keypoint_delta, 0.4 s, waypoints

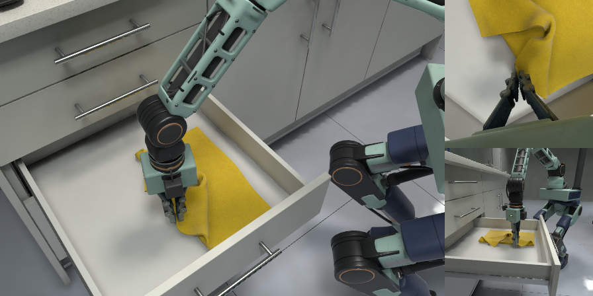R -98 786 494, 0 100 0, 96 0 27, 4. Camera 1302, 0 76 65, 100 0 0

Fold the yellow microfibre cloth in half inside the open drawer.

R518468504503499502495499497
